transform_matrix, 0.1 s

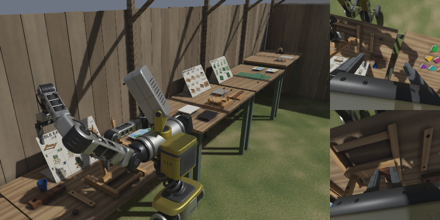R 357 84 141, 16 0 -99, -1 100 0, 27. L 325 397 477, 0 0 -100, 0 100 0, 110. Base. Camera -712 946 1036, 56 -73 -38, -79 -61 0
right matrix: -0.988 -0.014 0.156 0.357 -0.014 1.000 0.002 0.084 -0.156 -0.001 -0.988 0.141; gripper: 0.027
left matrix: -1.000 0.001 0.000 0.325 0.001 1.000 0.000 0.397 0.000 0.000 -1.000 0.477; gripper: 0.110
base: 0.000 0.000 0.000

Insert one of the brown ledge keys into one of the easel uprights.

right matrix: -0.988 -0.014 0.157 0.362 -0.014 1.000 0.002 0.084 -0.157 -0.001 -0.988 0.140; gripper: 0.000
